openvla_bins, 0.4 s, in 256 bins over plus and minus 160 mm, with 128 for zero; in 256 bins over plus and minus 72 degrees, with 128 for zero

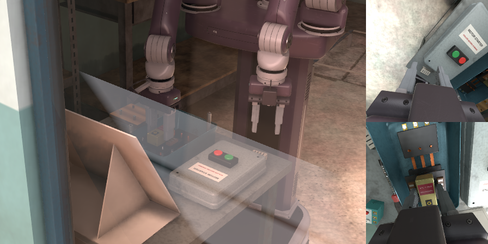R -58 24 1560, -1 88 47, 78 30 -55, 44. L 199 11 1462, -2 88 47, -99 -9 11, 43. Base. Camera 827, 2 -89 -46

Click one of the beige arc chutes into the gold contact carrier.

128 113 121 128 128 129 132 128 128 128 128 128 128 117 128 128 128
